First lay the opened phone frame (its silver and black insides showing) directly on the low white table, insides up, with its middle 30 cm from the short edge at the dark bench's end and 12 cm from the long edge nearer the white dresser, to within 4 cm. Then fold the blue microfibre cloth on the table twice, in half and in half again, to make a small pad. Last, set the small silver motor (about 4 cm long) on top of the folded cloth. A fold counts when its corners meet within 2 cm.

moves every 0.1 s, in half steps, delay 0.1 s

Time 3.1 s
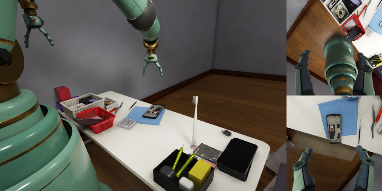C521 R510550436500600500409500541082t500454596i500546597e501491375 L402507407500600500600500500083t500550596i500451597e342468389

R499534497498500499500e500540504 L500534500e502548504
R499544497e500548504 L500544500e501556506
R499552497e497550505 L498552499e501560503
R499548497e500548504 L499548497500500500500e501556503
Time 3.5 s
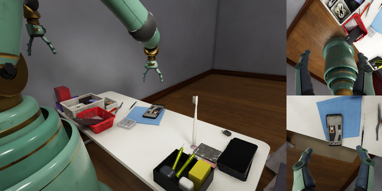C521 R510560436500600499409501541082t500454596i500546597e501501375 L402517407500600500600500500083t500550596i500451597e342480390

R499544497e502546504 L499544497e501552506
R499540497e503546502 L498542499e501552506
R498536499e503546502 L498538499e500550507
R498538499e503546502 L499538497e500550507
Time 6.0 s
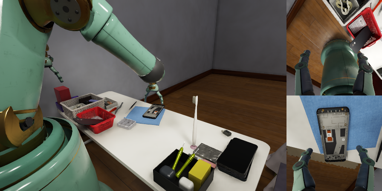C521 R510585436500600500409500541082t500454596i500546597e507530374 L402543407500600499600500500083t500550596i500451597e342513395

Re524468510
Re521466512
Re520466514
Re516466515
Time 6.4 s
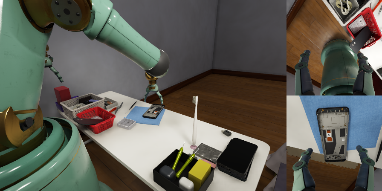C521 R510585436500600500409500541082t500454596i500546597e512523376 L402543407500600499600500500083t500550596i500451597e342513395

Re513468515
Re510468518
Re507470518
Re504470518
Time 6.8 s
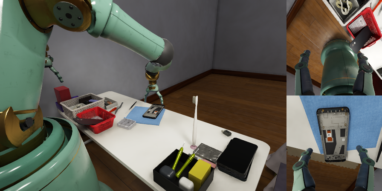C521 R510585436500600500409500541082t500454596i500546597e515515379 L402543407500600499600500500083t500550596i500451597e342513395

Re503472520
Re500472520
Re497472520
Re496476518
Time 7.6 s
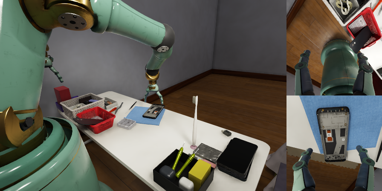C521 R510585436500600500409500541082t500454596i500546597e516507383 L402543407500600499600500500083t500550596i500451597e342513394

R501526504
R501534504
R501536504
R499532501
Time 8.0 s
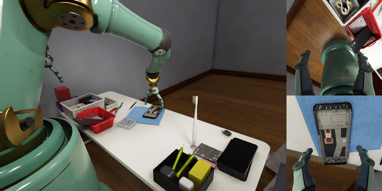C521 R511591437500600500409500541082t500454596i500546597e512512386 L402543407500600499600500500083t500550596i500451597e342513394

R499526499501502499500
R500514497
hold
hold
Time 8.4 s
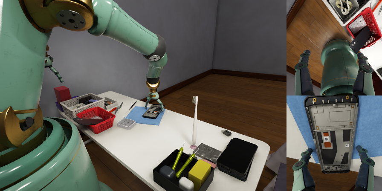C521 R511596437500600500409500542082t500454596i500546597e510515387 L402543407500600499600500500083t500550596i500451597e342513394

hold
hold
hold
R499496501
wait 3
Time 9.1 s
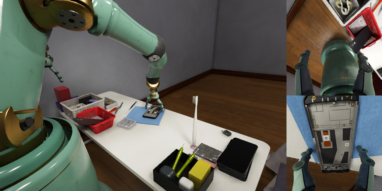C521 R511596438500600500409500542082t500454596i500546597e509515387 L402543407500600499600500500083t500550596i500451597e342513394

R499500499
R499502499
R499502499
R500502497
R500504497
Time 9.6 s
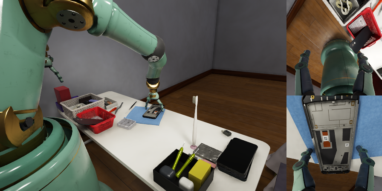C521 R511597438500600500409500542082t500454596i500546597e509515387 L402543407500600499600500500083t500550596i500451597e342513394

R499504499
R499502499
R499504499
R497506497
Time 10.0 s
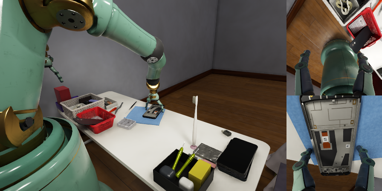C521 R511598438500600500409500542083t500453596i500546597e508516388 L402543407500600499600500500083t500550596i500451597e342513394

R499496499
R500496497t500501501
hold
hold
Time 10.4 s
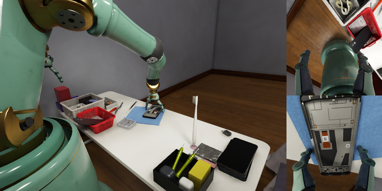C521 R511598438500600500409500542083t500453596i500547597e508516388 L402543407500600499600500500083t500550596i500451597e342513394

Rt500501501i500499500
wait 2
R497498497
Rt500504500i500494500
Rt500510500i500494501
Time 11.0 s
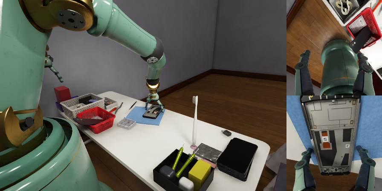C521 R511598438501600500409500542082t500453597i500546597e508516388 L402543407500600499600500500083t500550596i500451597e342513394

R500498497t500511502i500483502
Rt500521501i500469499
Rt500525500i500461495
Rt500526499i500463494
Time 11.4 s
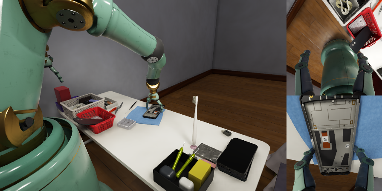C521 R511598438500600500409500542067t500460597i500538598e508516387 L402543407500600499600500500083t500550596i500451597e342513394

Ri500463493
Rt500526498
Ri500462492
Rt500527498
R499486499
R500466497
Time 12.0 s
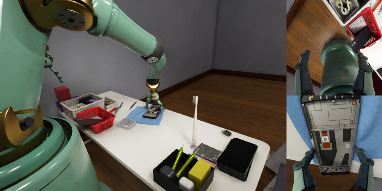C521 R511597438500600500409500542067t500460597i500538598e509515387 L402543407500600499600500500083t500550596i500451597e342513394

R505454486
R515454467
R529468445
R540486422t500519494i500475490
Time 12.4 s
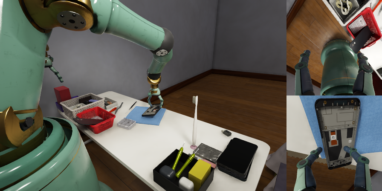C521 R513589433500600500409500542022t500479597i500513595e515510383 L402543407500600499600500500083t500550596i500451597e342513394

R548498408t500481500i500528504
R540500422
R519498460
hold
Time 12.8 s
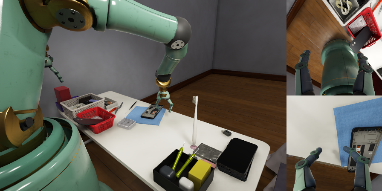C521 R522589417500600500409500542053t500466596i500530598e525504369 L402543407500600499600500500083t500550596i500451597e342513394

R499498499
hold
R497498503t500494500i500507500
R489498517t500489500i500512500
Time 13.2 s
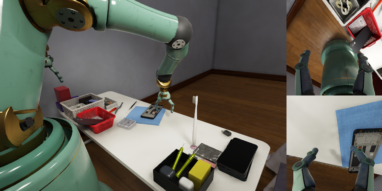C521 R522589417500600500409500542062t500463596i500536597e525504369 L402543407500600499600500500083t500550596i500451597e342513395

R476500533
R467500548500502500500
R461502560
R458502563500502500500
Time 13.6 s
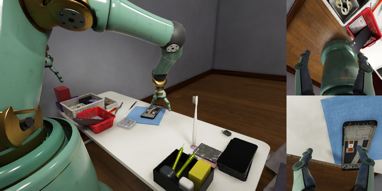C521 R516590427500600500409500542082t500453596i500547597e520508376 L402543407500600499600500500083t500550596i500451597e342513395

R460500558
R468500544
R481500529
R490498513
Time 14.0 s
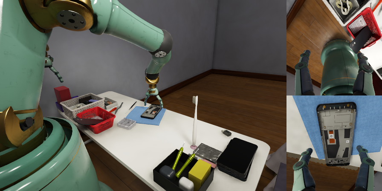C521 R509590436500600500410500543083t500453596i500547597e515511383 L402543407500600499600500500083t500550596i500451597e342513394

hold
hold
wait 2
R499512499500502500500t500501500i500499500
R499524499
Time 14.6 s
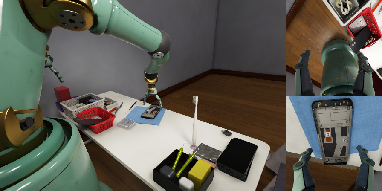C521 R509591437500600500410500543083t500453596i500547597e513513385 L402543407500600499600500500083t500550596i500451597e342513394

R499526499i500499500
R500522497
R499516499
R499512499
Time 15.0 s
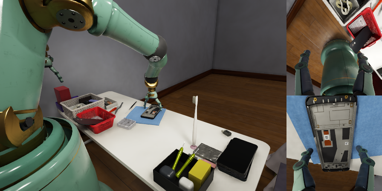C521 R509596437500600500410500544080t500454596i500545597e509516386 L402543407500600499600500500083t500550596i500451597e342513394

hold
R500500497
hold
Rt500505500i500490500
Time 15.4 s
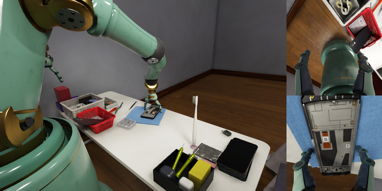C521 R509598437500600500410500544080t500454596i500546597e509517386 L402543407500600499600500500083t500550596i500451597e342513394

hold
Ri500496499
Rt500501501i500499500
Rt500511502i500484501
Rt500521501i500470498
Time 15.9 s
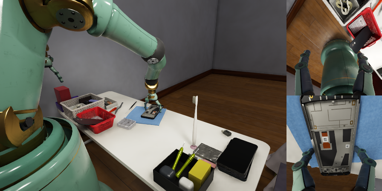C521 R509598437500600500410500544072t500458596i500540597e509517386 L402543407500600499600500500083t500550596i500451597e342513394

Rt500528498i500461493
hold
Ri500462492
Rt500527498
Ri500461492
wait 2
R499476499
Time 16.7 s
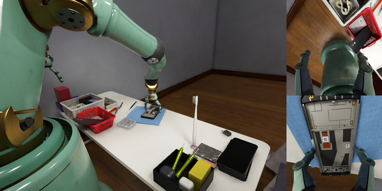C521 R509598437500600500410500544067t500460597i500538597e509517386 L402543407500600499600500500083t500550596i500451597e342513394

R500456494
R511452477
R522460457e545464466
R537478433e549466453
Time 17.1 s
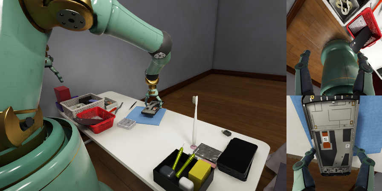C521 R510590434500600500410500544067t500460597i500538597e514512383 L402543407500600499600500500083t500550596i500451597e342513394

R549492413
R553500406
R554500405
R554500405
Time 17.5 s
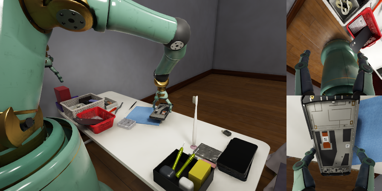C521 R522589414500600500410500544067t500460597i500538597e527503367 L402543407500600499600500500083t500550596i500451597e342513395

R553502406
R547504415
R540508427
R525522454
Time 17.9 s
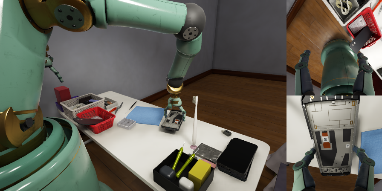C521 R532590396500600500410500544067t500460597i500538597e530498356 L402543407500600499600500500083t500550596i500451597e342513395

R511536480
R503532494
R500520497
R499508499
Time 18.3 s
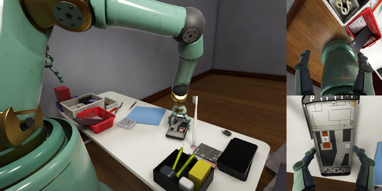C521 R534597393500600500410500544067t500460597i500538597e529502357 L402543407500600499600500500083t500550596i500451597e342513395

R497502500
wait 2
Rt500521499i500469496
Rt500507501i500489501
Rt500499500i500501500
Rt500497500i500503500
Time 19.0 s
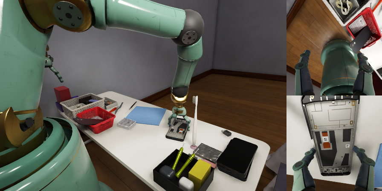C521 R534598393500600500410500544069t500459597i500539597e529502358 L402543407500600499600500500083t500550596i500451597e342513395

Rt500496500i500505500
hold
Rt500498500i500502500
hold
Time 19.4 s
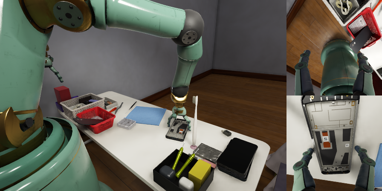C521 R534598393500600500410500544078t500455597i500544597e529502358 L402543407500600499600500500083t500550596i500451597e342513395

R500494497t500498500i500502500
R501478499t500499500
R497458500t500504500i500494500
R482444507t500513500i500488500
R465442516500498500500
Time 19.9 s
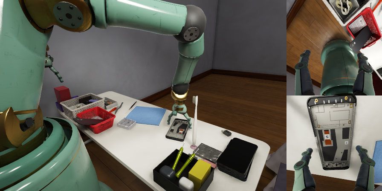C521 R534593393500600500410500544079t500454597i500544597e530499356 L402543407500600499600500500083t500550596i500451597e342513395

R438462526500496500500t500509500i500489500
R416486535500496500500t500505500i500489500
R406498539500496500500t500505500i500489500
R404502541500494500500t500505500i500496500e484530548
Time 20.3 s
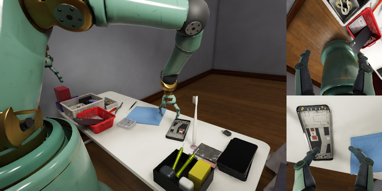C521 R519586400500600500409500541049t500468597i500528597e530498358 L402543407500600499600500500083t500550596i500451597e342513395

R404502541500494500500t500506500i500495500
R404500541500494500500t500507500
R404502541500496500500t500500499i500492499
R404502541500496500500t500516495i500472489
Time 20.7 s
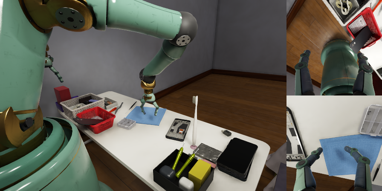C521 R499587409500600500407500538036t500475597i500522597e525505369 L402543407500600499600500500083t500550596i500451597e342513395

R410502538500496500500t500508498i500489497
R417502533500494500500t500501501i500507502
R435500526i500516505
R456498519
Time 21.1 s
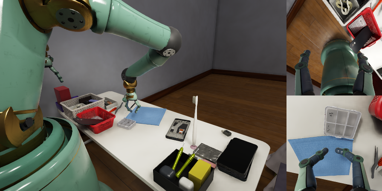C521 R480587417500600499406500534021t500481596i500513595e517512379 L402543407500600499600500500083t500550596i500451597e342513395

R477498509
hold
hold
hold
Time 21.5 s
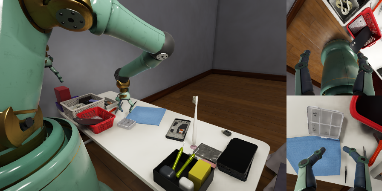C521 R476587419500600499406500534032t500478597i500521597e516513380 L402543407500600499600500500083t500550596i500451597e342513395

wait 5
R501500499
hold
hold
hold
R499512501499500493500
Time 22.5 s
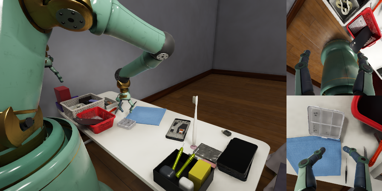C521 R476588419500600499406500534032t500478597i500521597e516513380 L402543407500600499600500500083t500550596i500451597e342513395

R497528503497500489500
R497532503498500490500
R500530500e482512513
R500528497
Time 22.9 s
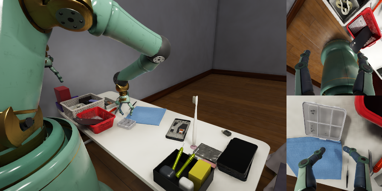C521 R476593419506600498406506534032t500478597i500521597e512516383 L402543407500600499600500500083t500550596i500451597e342513395

R499524499
R499514499
hold
hold
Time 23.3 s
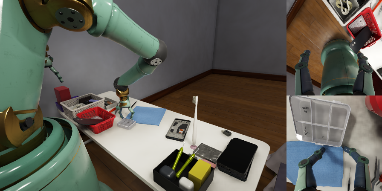C521 R476598419506600498406506534032t500478597i500521597e510518384 L402543407500600499600500500083t500550596i500451597e342513395

Rt500506500i500495500
hold
Rt500506500i500495500
Rt500506500i500495500
Rt500506500i500495500
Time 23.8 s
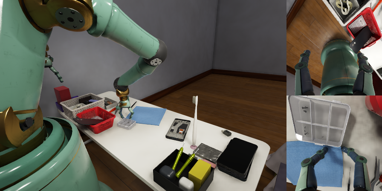C521 R476598419506600498406506534021t500485597i500517597e510518384 L402543407500600499600500500083t500550596i500451597e342513395

Rt500506500i500495500
Rt500506500i500494500
Rt500506500i500494500
Rt500506500i500494500
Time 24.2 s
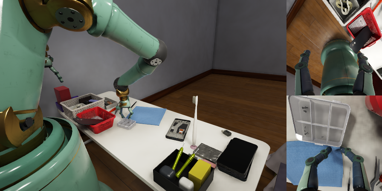C521 R476598419506600498406506534008t500492597i500511597e510518384 L402543407500600499600500500083t500550596i500451597e342513395

Rt500506500i500494500
Rt500506499i500494499
Rt500507499i500493499
Ri500492499
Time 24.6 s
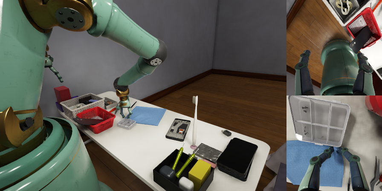C521 R476598419506600498406506534001t500496598i500508598e510518384 L402543407500600499600500500083t500550596i500451597e342513395

Rt500505497i500493497
Rt500511494i500485493
Rt500516492i500479489
Rt500517491i500478488
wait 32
R506482506501490507500
R516466513503478511500
